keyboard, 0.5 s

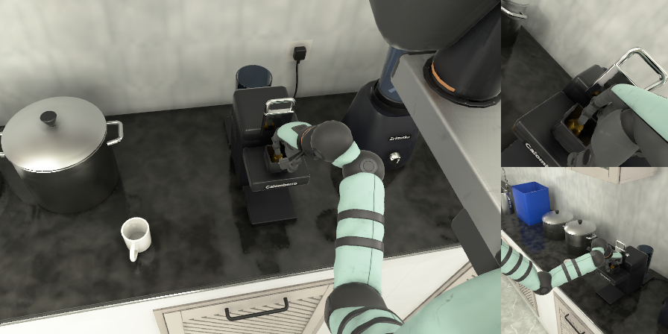R 137 785 626, 3 100 8, -39 -6 92, 26, tips 15 18 124, 23 74 126, 5 44 74, -11 40 66, -27 38 59. Camera 1026, 5 80 60, 100 -7 0

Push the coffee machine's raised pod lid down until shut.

> d1 r23 s1
